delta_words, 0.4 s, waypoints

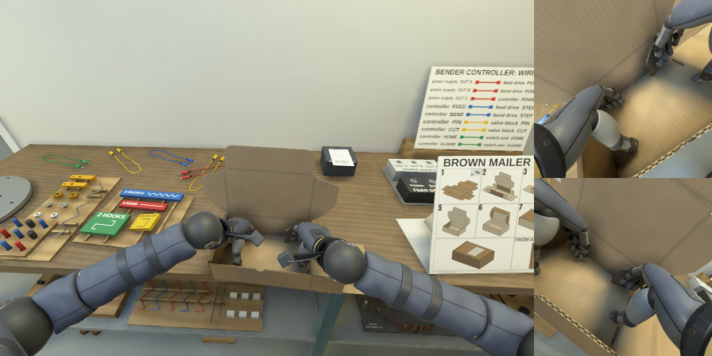R 84 543 399, -17 96 23, -8 -24 97, 55, tips 15 12 124, 21 82 126, 4 81 126, -12 82 122, -27 84 109. L -60 558 407, 11 99 -2, -26 1 -96, 76, tips 15 -1 124, 21 -92 125, 4 -92 125, -12 -93 122, -27 -94 107. Base. Camera 1456, 0 61 80, 100 0 0

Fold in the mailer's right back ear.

R left 1 down 4 away 5 tipaway 0 open 1t500500500i500500500m500501500r500500500l500500500 L left 1 down 12 tipnear 2 open 6t500500500i500500500m500489501r500501500l500499500 B500500500
